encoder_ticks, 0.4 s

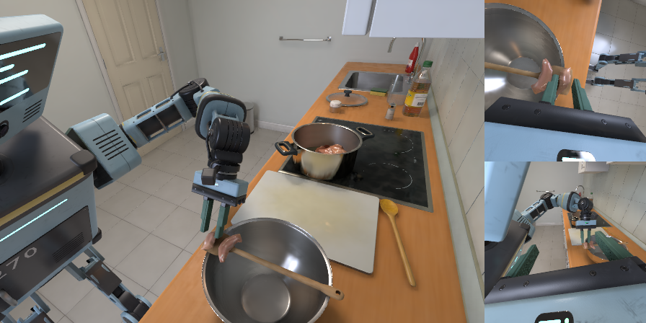R joints 90 17 -2 129 -80 87 -3, 356 -84 364, 6 99 -15, 98 -3 22, 110. L joints -29 128 68 102 -49 70 -48, 499 196 160, 0 -49 -87, -100 -1 0, 27. Torso joints 388. Camera 753 -82 579, -43 71 -55, 88 48 -5
3072,2237,2027,3518,1134,3043,2015,110,1713,3499,2822,3206,1491,2842,1504,27,388

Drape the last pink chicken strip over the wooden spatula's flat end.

3072,2237,2027,3518,1134,3043,2015,110,1785,3472,2835,3202,1531,2919,1515,70,388
